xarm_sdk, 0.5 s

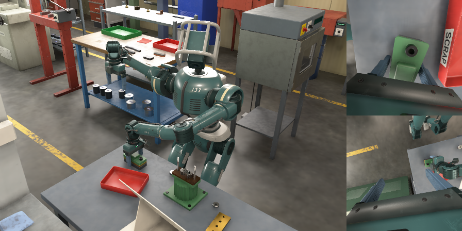R 308 -330 1164, 0 0 -100, 0 100 0, 110. L 400 -119 817, 0 0 -100, 100 1 0, 72. Base. Camera 1288 913 1867, -66 -57 -50, -65 76 0
right.set_servo_cartesian([308.2, -330.4, 1164.4, 180.0, 0.0, 180.0])
right.set_gripper_position(850)
left.set_servo_cartesian([400.3, -118.6, 816.6, 179.9, -0.3, 90.7])
left.set_gripper_position(556)
base.move(0.0, 0.0, 0.0)

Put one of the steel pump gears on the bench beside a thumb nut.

right.set_servo_cartesian([308.3, -330.4, 1164.7, 180.0, 0.0, 180.0])
left.set_servo_cartesian([399.7, -113.9, 864.2, 179.9, -0.3, 90.8])
base.move(0.1, 0.0, 0.0)
